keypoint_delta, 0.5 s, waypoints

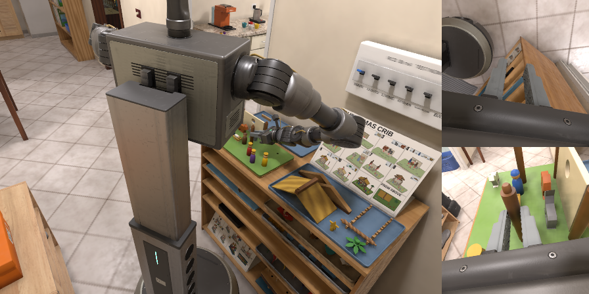R 195 755 1143, -65 38 66, 71 -1 71, 16. L -285 727 1279, 0 100 1, 47 -1 88, 25. Base. Camera 862, 2 59 80, 100 -4 0

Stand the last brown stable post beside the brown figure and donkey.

R499511500513506508491507486 L501501502500499500500499500 B500500500
